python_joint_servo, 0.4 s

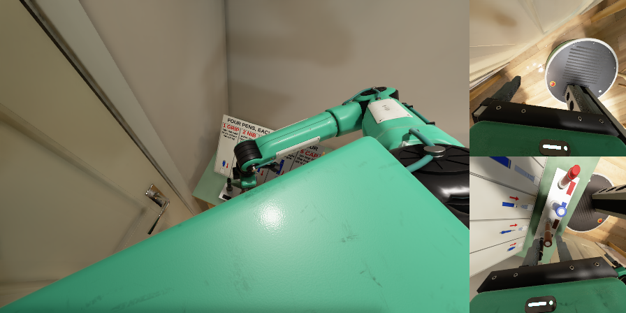R joints 50 49 -95 126 -133 78 10, 347 -185 985, 1 0 -100, -95 31 0, 34. L joints -36 24 -19 95 8 -53 25, 130 289 706, 0 0 -100, 0 -100 0, 110. Torso joints 901. Base. Head -26 60. Camera 112 -29 1674, 45 -22 -87, -43 -90 0
right.servo_j([0.870, 0.859, -1.653, 2.195, -2.320, 1.367, 0.183])
right.gripper.move(0.034)
left.servo_j([-0.628, 0.419, -0.339, 1.656, 0.143, -0.926, 0.435])
left.gripper.move(0.110)
torso.move(0.901)
base.move(0.000, 0.000, 0.000)
head.move(-0.450, 1.050)

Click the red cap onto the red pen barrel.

right.servo_j([0.990, 0.939, -1.559, 2.221, -2.132, 1.416, 0.080])
right.gripper.move(0.037)
